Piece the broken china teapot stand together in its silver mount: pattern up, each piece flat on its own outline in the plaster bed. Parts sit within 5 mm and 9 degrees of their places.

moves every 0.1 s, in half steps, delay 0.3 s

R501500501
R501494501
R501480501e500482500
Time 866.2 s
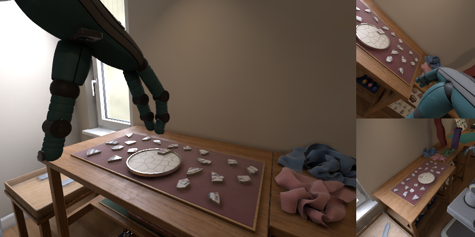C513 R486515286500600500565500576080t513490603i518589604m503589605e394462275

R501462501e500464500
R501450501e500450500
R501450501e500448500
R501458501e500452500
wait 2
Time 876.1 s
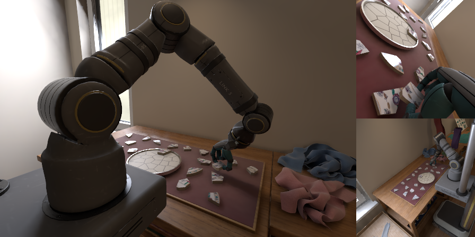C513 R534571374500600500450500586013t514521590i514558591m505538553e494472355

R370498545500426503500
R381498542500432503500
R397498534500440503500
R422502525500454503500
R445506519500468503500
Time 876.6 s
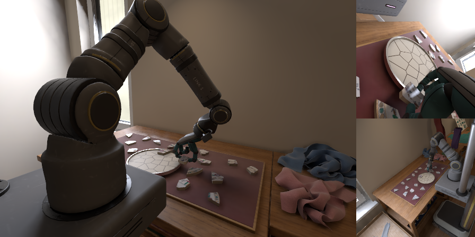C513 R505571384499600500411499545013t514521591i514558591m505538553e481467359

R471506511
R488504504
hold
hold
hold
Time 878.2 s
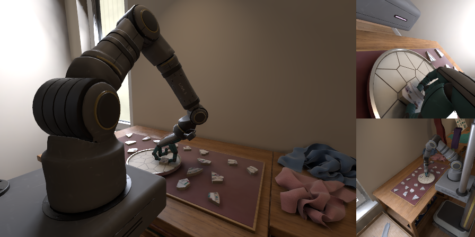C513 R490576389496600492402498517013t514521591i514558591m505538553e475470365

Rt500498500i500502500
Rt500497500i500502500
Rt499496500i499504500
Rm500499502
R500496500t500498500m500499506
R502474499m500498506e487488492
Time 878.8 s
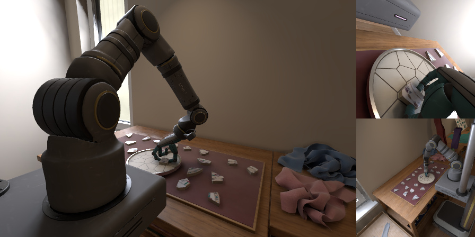C513 R490576389496600492402498517018t514518591i514560592m505538553e475470365

R498456501t500498500i500502500m500499506
R479458508500494500500t499493501i499508501m500500504
R450474516502488499500t499489506i499511506m500501503
R416488527502482499500
R389494534503478498500
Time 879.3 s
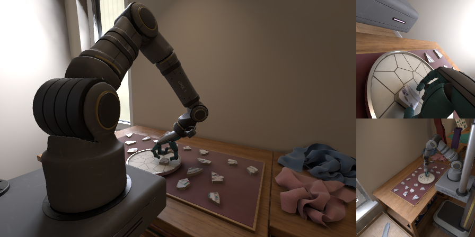C513 R490572389496600492402498518022t513515591i513564592m505536559e474468364

R374498537504474499500
R369500536504472499500e446494499
R369502536503472500500
R367504537504472499500
R369506536506472501500
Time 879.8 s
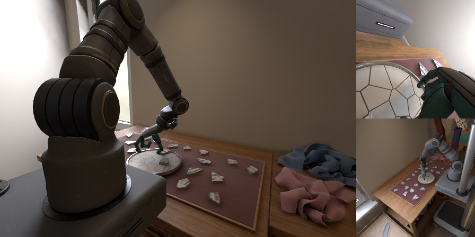C513 R471569395499600494400499504039t512504597i512575598m505537562e465464361

R370508535506472501500
R373510535504472502500e449524518
R376512536504474502500
R384510533506476501500
R397508531504478499500
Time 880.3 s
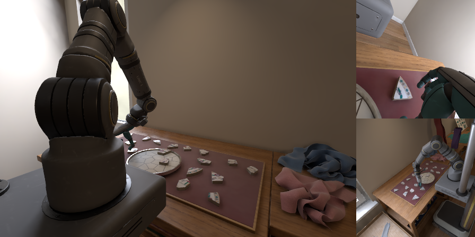C513 R442570404500600497402500482039t512504597i512575598m505537562e454465362

R421508524503484500500
R445508516503488500500
R472506510
hold
R498500501501500502500
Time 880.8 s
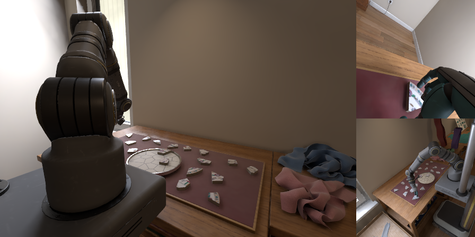C513 R417573411501600499407501464039t512504597i512575598m505537562e444472367

hold
hold
R502510499
R500522497
R499526498
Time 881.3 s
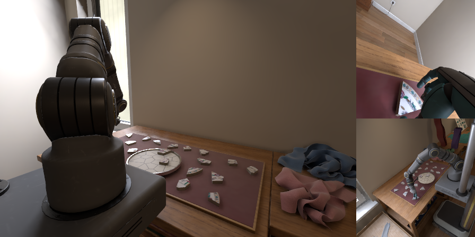C513 R413574413501600500408500462039t512504597i512575598m505537562e443474368

R499522498t500502497i500498497
R500516500t500503500i500497500
Rt500501498i500499498
R502504499t500502500i500498500
Rt501505500i501495500m500500498
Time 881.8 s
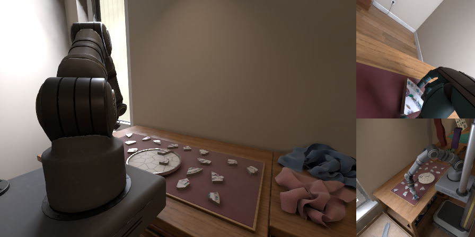C513 R412578412501600500408500462037t513505595i512573596m505537562e443476370

Rt501508500i501492499m500500497
hold
R503496498m500500497
R503488498t500506499e495494493
R503478498m500500497e495490489
R502470499i500498499
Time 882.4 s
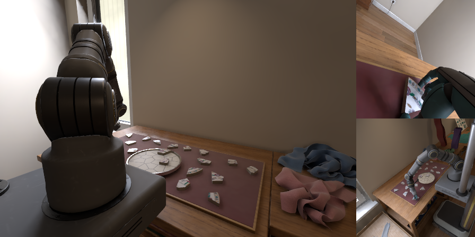C513 R412578412500600500408500462032t513508595i513570595m505537559e443477370

R502470499m500500497
R502474499
R501482502t500493499i501495498m500500507
Rt500496497i501492498
Rt500498497
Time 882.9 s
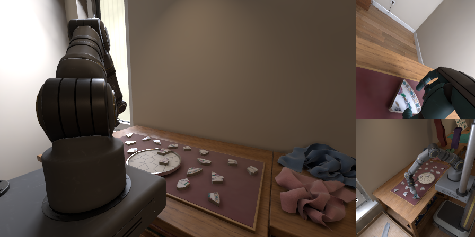C513 R412574412500600500408500462024t513514594i513564594m505537555e442474367

Rt500502498i500494499
Rt500503499i500494500
Rt501506500i501495500
Rt501505500i501495500
Rt501505500i501495500
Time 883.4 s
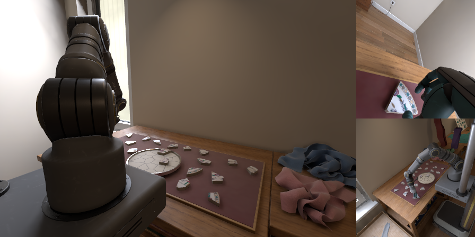C513 R412572412500600500408500462022t513512591i514556592m505537562e442473367

Rt501505500i501495500
Rt500505500i500495500
Rt500505499i500495499
Rt500506499i500495499
Rt501505500
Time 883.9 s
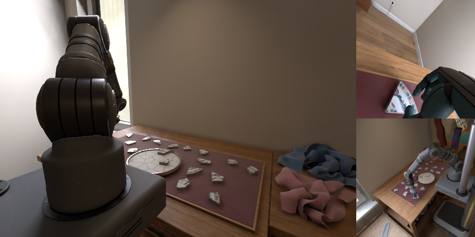C513 R412572412500600500408500462010t514519591i516548592m505537562e442473367

Rt500505500
Rt500504500i500499500
R507500493500506500500t500498500i499512501
R516504481500518500500t500491501i498517500
R518504477500522500500t499486500i498521500
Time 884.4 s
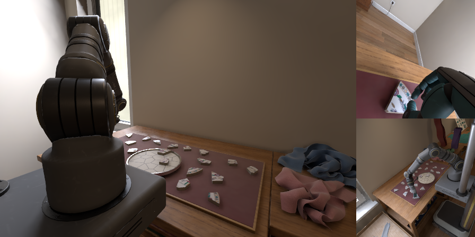C513 R412572412500600500408500462001t515526591i516543591m505537562e442473367

R513504484t498485501i497519501
Rt498484505i498517505
R503500498i499511505
hold
Ri500501501
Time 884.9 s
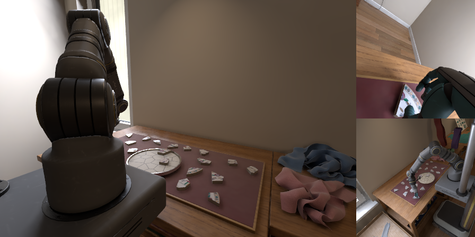C513 R414573409501600500404501471022t514515591i514564592m505537562e444471365

R502504499
R502516499
R502526499
R501526502
R501520502t500502500i500498500
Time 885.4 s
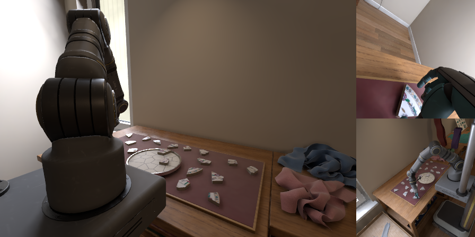C513 R415574409501600500404501471039t512504596i512575597m505537562e444470365

R500512500t501505500i501495500m500500499
R500506500t500501500i500499500m500499500
R502504499t500503500i500496500m500500499
Rt500506500i500493500m500500497
Rt501508499i501492499m500500497
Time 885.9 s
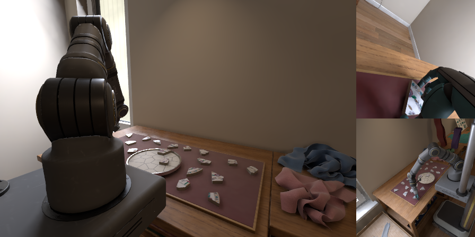C513 R414578409500600500404500471036t513506596i513573597m505537562e444473367

Rm500500497
Rt500505499m500500497
R504496499500500500500
R504490499m500500497
R503480500
R500472500m500500498
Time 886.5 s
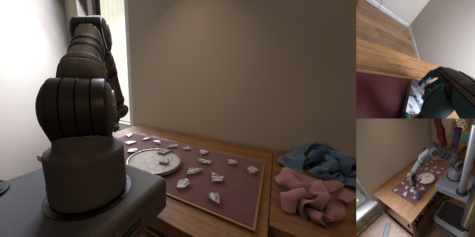C513 R414578409500600500404500471032t513509595i513571596m505537558e444473368

R502470499m500500498
R503472498
hold
Rm500501499
R502496499
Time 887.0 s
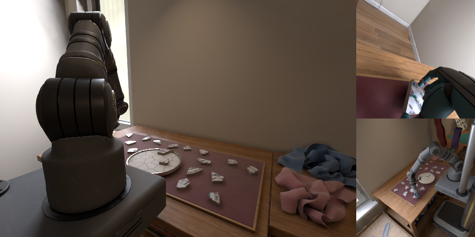C513 R414574409500600500404500472032t513508595i513570596m505537555e444471366

hold
hold
R526492489501494502500
R553488475501488502500e514482488
R585484457502480503500e523474481
R604484446504476502500
